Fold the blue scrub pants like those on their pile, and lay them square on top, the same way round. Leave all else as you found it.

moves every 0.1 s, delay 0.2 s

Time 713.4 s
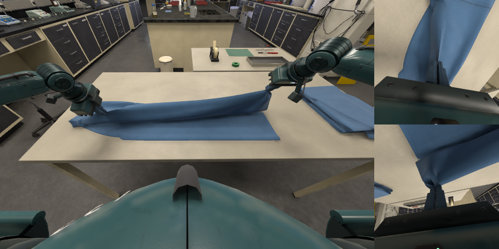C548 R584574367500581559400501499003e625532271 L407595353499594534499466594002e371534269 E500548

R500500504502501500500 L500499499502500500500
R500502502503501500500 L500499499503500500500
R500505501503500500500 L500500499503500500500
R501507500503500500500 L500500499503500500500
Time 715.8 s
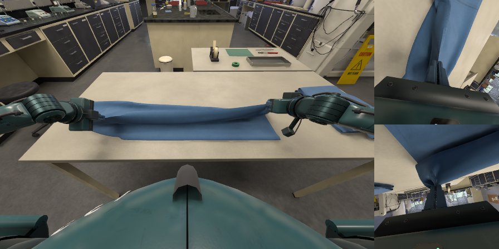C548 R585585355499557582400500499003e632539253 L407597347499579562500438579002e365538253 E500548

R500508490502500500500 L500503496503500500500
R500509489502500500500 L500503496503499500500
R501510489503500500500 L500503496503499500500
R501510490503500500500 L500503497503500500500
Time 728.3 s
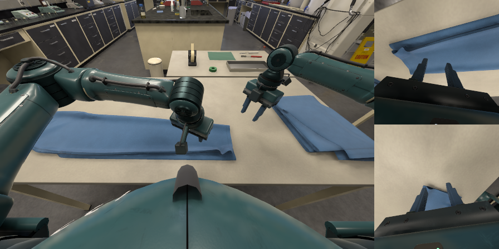C548 R561591342492600494557499418046e614540288 L506591318511596527411497546044e426536313 E500548

R490503501500485502500 L520503497500493501500
R490503501499486502500 L520504498500493501500
R490504501499486502500 L520504498500493501500
R490504501499486502500 L519504498500493500500
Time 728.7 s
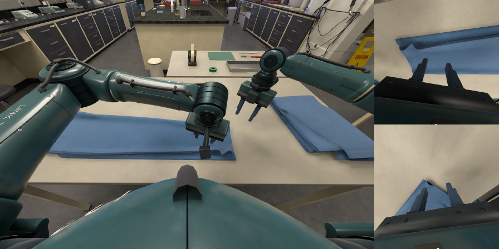C548 R557592343491599491575501434046e611541291 L515592317506596528407495535044e438537315 E500548

R491503501500486502500 L518503498500493500500
R491503501500486502500 L517503498500493501500
R491504501499487502500 L517504498500494501500
R491504501499488502500 L517504498500494500500
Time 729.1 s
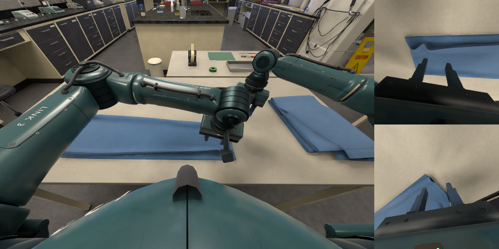C548 R552594343490599487588502452046e608542294 L523594316502596528403494525044e449538315 E500548

R492503501500488502500e493500506 L516503499501494500500
R492503501500488501500e494497505 L515503499501494501500
R492503500500489501500 L515503498500495501500
R492503500499490502500 L514503498500495500500
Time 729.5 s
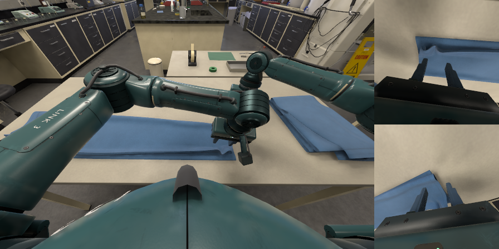C548 R549596344490598484595505470046e605543297 L531595315498596528401493515044e459539313 E500548

R492502501499490502500 L513503499500495500500
R493503501500490501500 L512503499500495500500
R494503500500491501500 L512503498500496500500
R494503500499492501500 L511502499500496501500
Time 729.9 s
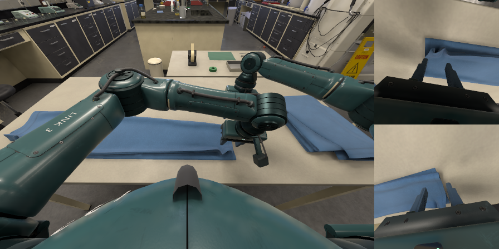C548 R546596344490598481598507484046e602543299 L536596315495596528401492508044e466540311 E500548

R495502500499493501500 L509502499500497501500
R497501500500496501500 L506501499500498500500
L502500500
hold
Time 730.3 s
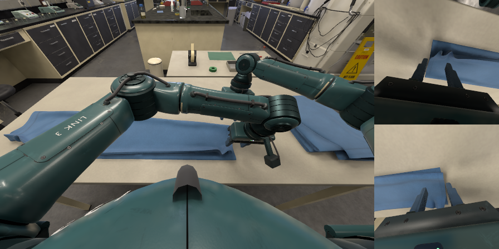C548 R543598344491597479600508498046e599544301 L542598314491596527400491501044e472541308 E500548

hold
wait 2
R499500499
hold
hold
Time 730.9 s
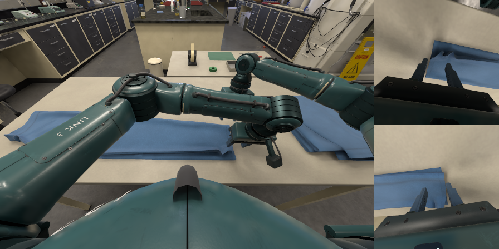C548 R542598344491597479600509499046e599544301 L542598314492596527400491500044e473541308 E500548

hold
R501504500 L500503501
R502507500 L500507502
R502510500 L500511502
R502512500 L500512503
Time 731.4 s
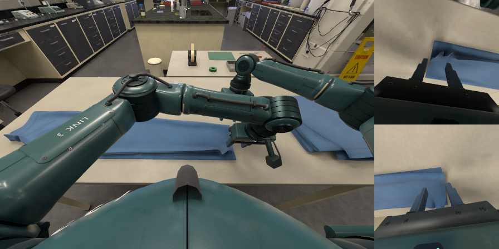C548 R542598344491597479600509499046e599544301 L542598314492596527400491500044e473541308 E500548

R502514500 L500513503
R502514499500500499500 L501513503e502504499
R502513499 L501513503e502503499
R501512500 L500512503
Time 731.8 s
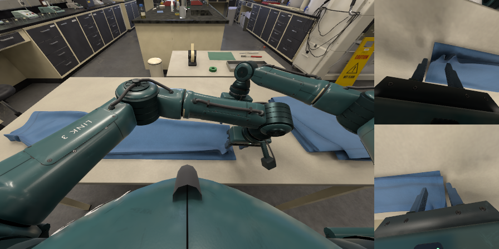C548 R543603344491597479600509499046e600547300 L542603315491596527400491500044e473544308 E500548

R502510500 L500511503
R502508500 L500509503
R501505500
L501501500
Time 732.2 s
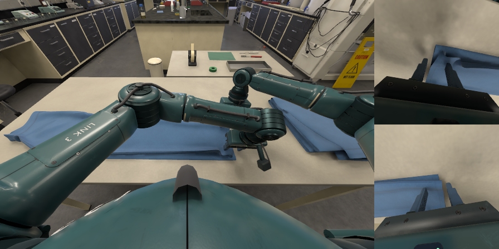C548 R544609344492597479600508499046e600549300 L542609317491596527400491500044e473546308 E500548

hold
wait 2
R500501500 L500501500
R500502500 L499502500
R500503500 L499503500
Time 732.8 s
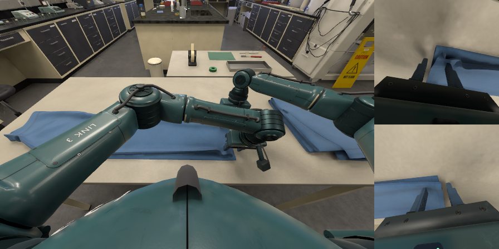C548 R544610344492597479600508499046e600549300 L543610317492596527400491500044e473547308 E500548

R500503500 L500503501
R500503500 L500503501
R500503500 L500502500
R499503500 L500502500
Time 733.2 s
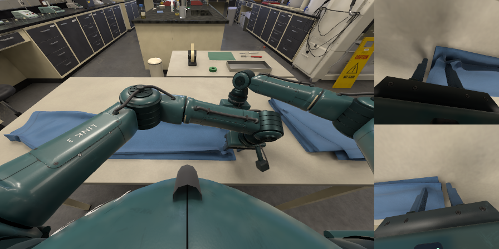C548 R544611344492597479600508499046e600550300 L542611317492596527400491500044e473547308 E500548

R499503501 L500503500
R500503501 L499503500
R500502500 L499503500
R500502500
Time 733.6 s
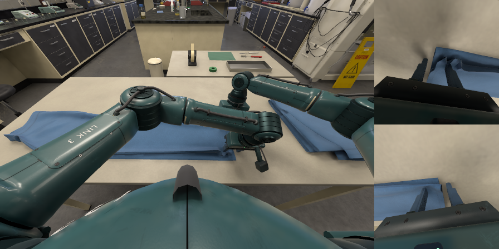C548 R544612344492597479600508499046e599551300 L542612317492596527400491500044e473548307 E500548

R500503500
R500504500
L500503500
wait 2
R500503500500500501493 L499503500500500500496
R498503500 L498502500
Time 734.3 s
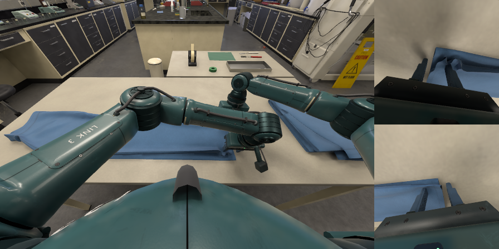C548 R544613344492598479600508499046e599551300 L542612317492596528400491500044e473548308 E500548

R496502500500499501493 L497502500500500500492
R495502500 L497502500
R497502500500500500494 L498502500499500499494
R497502500 L497502500
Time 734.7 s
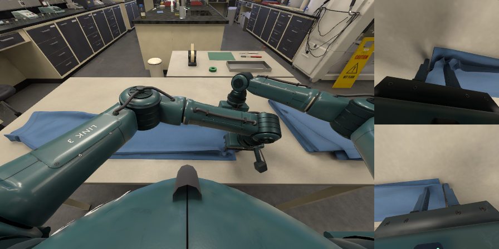C548 R543613344492598480600508500035e599551300 L542612317491596528400491500035e473548308 E500548

R498502500499500500495 L498502500500500500494
R497502500 L498502501
R497503500500500500494 L497502501500500500495
R497503500 L497502500
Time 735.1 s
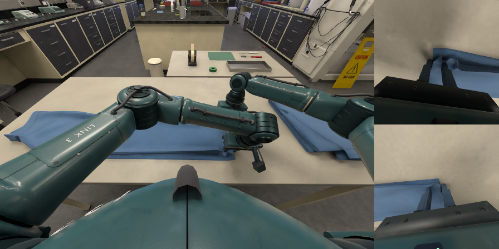C548 R542613344492598480600508500025e598551301 L541612317492596528400491500025e472548308 E500548

R497503500500500500494 L497503500499500500494
L497502500
R497503500500500500495 L497502500500500500496
R497502500 L497502500
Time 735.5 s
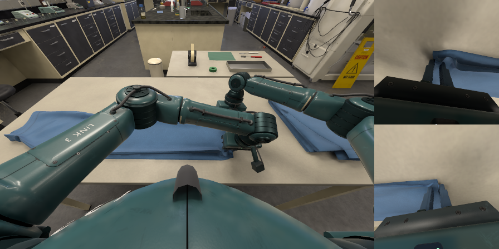C548 R541613344492598480600509500016e598551301 L540612317492596528400491500015e471548309 E500548

R497503500499500500495 L497503500499500500496
R497503500 L497502500499500500500
R497504499 L497503500
R497503499 L496503500
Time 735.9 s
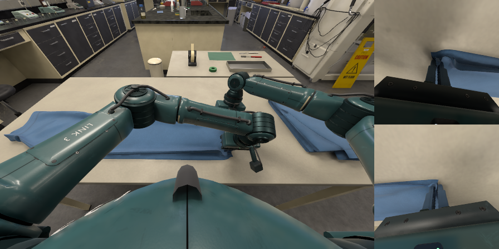C548 R540612344491597479600509500006e597551302 L539612317492596528400491500005e470548309 E500548

hold
R499503500 L498502500
R499503500500500500490
L499503500
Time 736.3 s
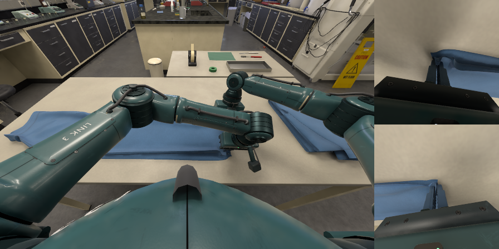C548 R539612344491597479600509500006e596551302 L538612317492596528400492500005e468548310 E500548

R500503500
R502504500
hold
hold
R501501500500500499500 L498500500
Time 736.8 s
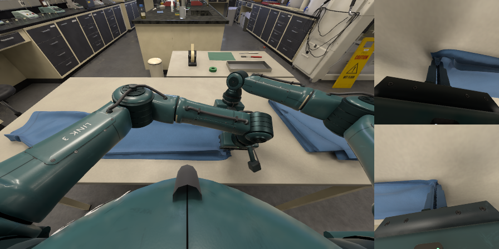C548 R539611344491597479600509500003e596551302 L538612317492596528400492500005e468548310 E500548

R500498500 L497497500
R498495500500500498500 L497494500500500499500
R497492500 L497491499
R496490500500500499500 L497489499499500499500
R497490499500500499500 L497489500499500499500
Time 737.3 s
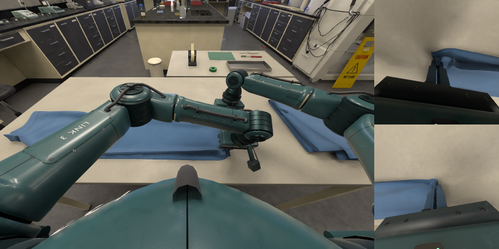C548 R538611344492597479600508500003e596550302 L537611317492596528400491500005e467547310 E500548

R497490499 L497490501500500499500
R497490500500501499500 L497491500500500499500
R497491500 L497492500
R498494500500500499500 L498493500
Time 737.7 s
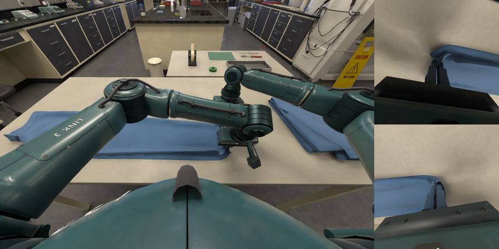C548 R537606343494598479600506500003e595549303 L535606317494596527400494501004e465545311 E500548

R499497500 L499496500
hold
L500500500500500499500
hold
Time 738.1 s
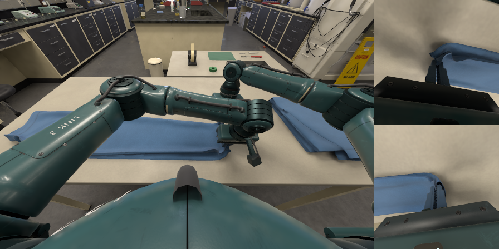C548 R536603344496598480600504499003e594547304 L534603317495596527400494501004e463544312 E500548

hold
R498497500500500499500 L498497500500500499500
R495493500500500498500 L496494500500500498500
R493490500500500497500 L494491500500500497500
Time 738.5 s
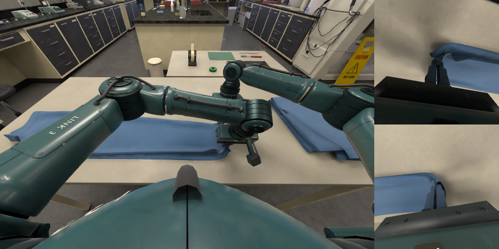C548 R536603344496598480600504499003e594547304 L534603317495596527400495501004e463544312 E500548

R492489500500500497500 L493489500500500497500
R492488500499500497500 L493487500500500497500
R492486500499500496500 L493487500500500496500
R491485500500500495500 L492487500500500496500
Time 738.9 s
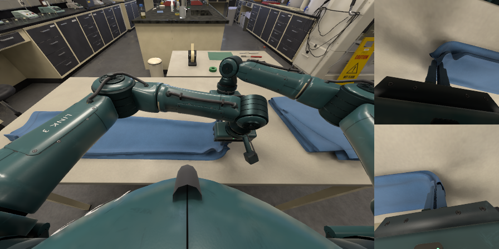C548 R534600344499598480600501499003e591545306 L532600317499596527400498501004e459543313 E500548

R490486500500500496500 L491486500500500496500e483492503
R491486500500500496500 L491486500500500496500
R492486499500500496500 L492486501500500496500
R492487499500500496500e488488505 L493487500500500496500
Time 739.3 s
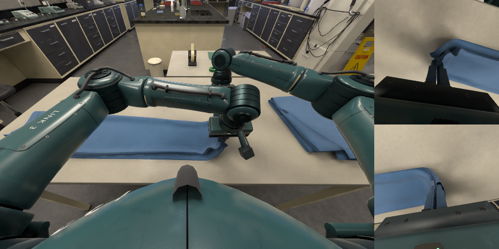C548 R529593344505598479600494499003e586542309 L529593317505596527400505501004e452540314 E500548

R492489500500500496500e488484504 L493488500500500496500e493497500
R493490500500500497500e490484503 L494490500500500497500e488497502
R495492500500500498500e491488503 L495493500500500498500
R497495500 L497495500500500499500
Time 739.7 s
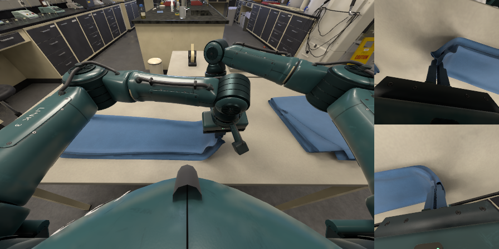C548 R526588344511597479599488499003e580537311 L525587317511595528401511501004e446539315 E500548

R499498500
hold
hold
hold
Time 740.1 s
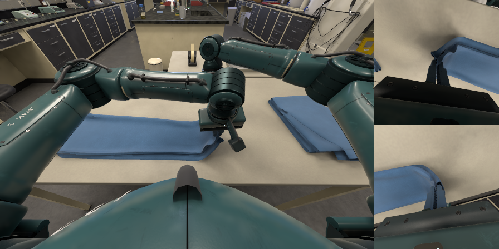C548 R524585344513597479599487499003e578534311 L524585317513595528401513501004e443538315 E500548

B500501500
B500504500
B500509500
B500514500
B500518500
L500500500 B500521500
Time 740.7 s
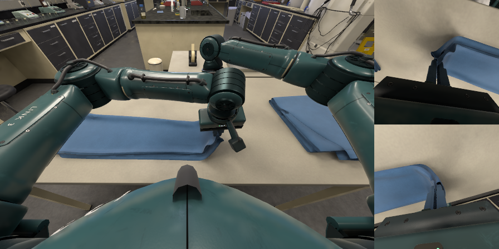C548 R524585344513597479599487499003e578534311 L524585317513595528401513501004e443538315 E500548

B500525500
B500528500
L499500500500500499500 B500531500
B500533501
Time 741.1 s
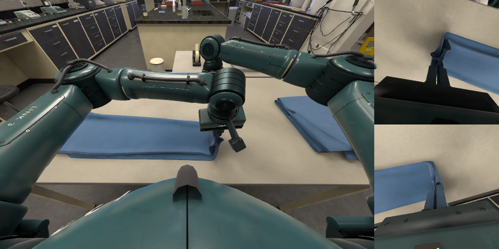C548 R524585344513597479599487499003e578534311 L524585317513595528401513501004e443538315 E500548

B500535501
B500537500
B500538500
B500537500
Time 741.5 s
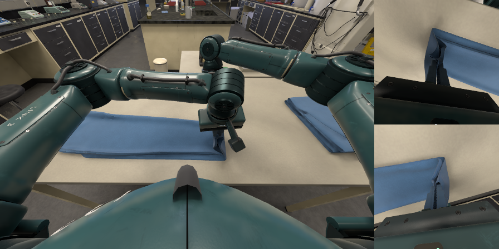C548 R524585344513597479599487499003e578534311 L524585317514595528401514501004e443538315 E500548

B500536500
B500536500
B500535500
B500532500
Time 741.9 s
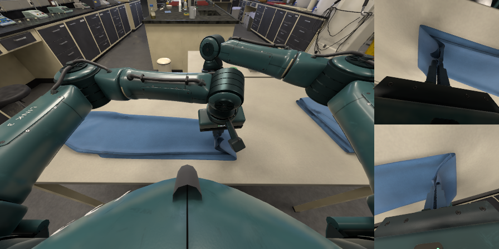C548 R524585344513597479599487499003e578534311 L524585317514595528401514501004e443538315 E500548

B500529500
L501500500 B500527500
B500524501
B500520501
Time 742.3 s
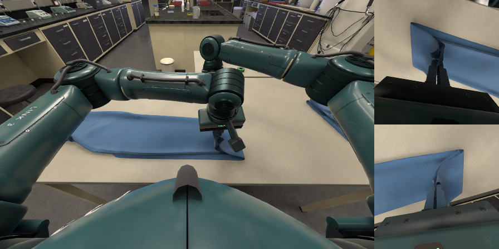C548 R524585344513597479599486499003e578534311 L524585317514595528401514501004e443538315 E500548

B500515500
B500511500
B500507500
hold
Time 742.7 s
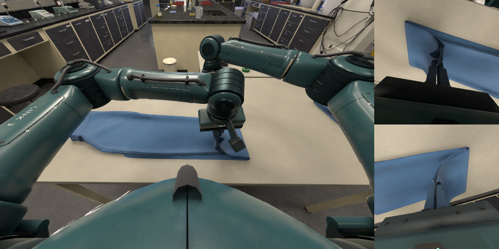C548 R524585344513597479599486499003e578534311 L524585317514595528401514501004e443538315 E500548

hold
hold
hold
hold
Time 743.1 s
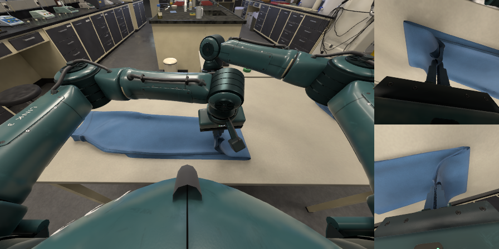C548 R524585344513597479599487499003e578534311 L524585317514595528401514501004e443538315 E500548

hold
hold
R497501500500500498500 L497501500500500498500
R494503500500500496500e488493503 L494503500500500496500
R491505500500500494500e483492504 L491505501500500494500
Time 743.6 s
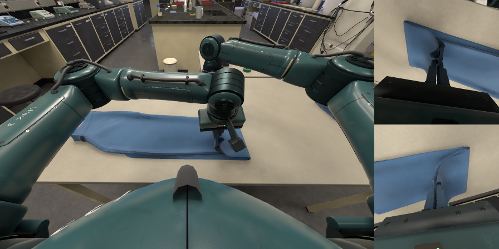C548 R524585344513597479599487499003e578534311 L524585317514595528401514501004e443538315 E500548

R491505501500500493500e481495504 L491506500500500493500
R490506501500500492500e478497504 L490506500500500493500
R489507500500500492500e476493503 L489507500500500492500
R488508500500500492500e473493503 L489508500500500491500
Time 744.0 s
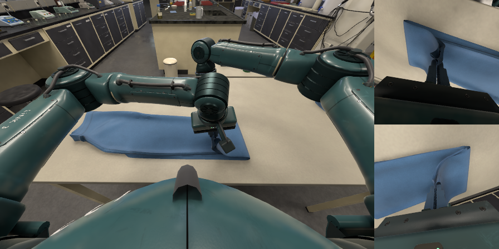C548 R521587344521596479598479500003e572532313 L521587317521594528402522501004e436541315 E500548

R488508501500500491500e471496502 L488508500500500491500
R489509501500500490500 L488509501499500491500
R488510500500500491500e471502500 L488510501499501491500
R488511500500500491500e468501499 L489510500500501491500
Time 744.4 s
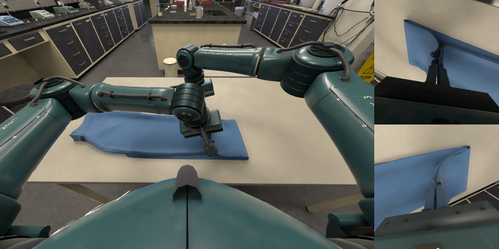C548 R516590344533592479594466500003e560529314 L516590317533590528406534501004e424547312 E500548

R489511501501500491500e469504498 L489511500500500491500
R489512500501500491500e470509497 L489512500500500492500
R490512500500500492500 L489512500500500492500
R490512500500500492500 L490511500500500492500
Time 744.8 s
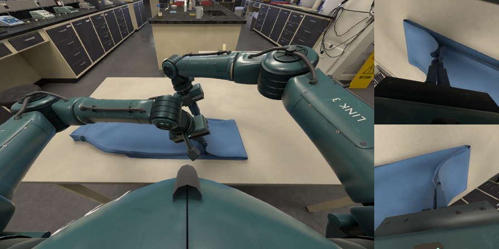C548 R511595344545587479589454499003e547531314 L511595317545585527412547501004e411554307 E500548

R491512501500500492500 L491511500500500492500
R492512501500500493500 L492511500500500493500
R493510500500500494500 L492511500500500494500
R494509500500500494500 L493509499500500495500
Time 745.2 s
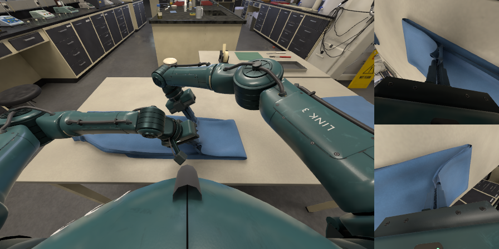C548 R507600344556580479582443499003e534537311 L507600317555579527418557501005e401559300 E500548

R495508500500500495500 L495507499500500496500
L497504500500500497500
L499502500
hold
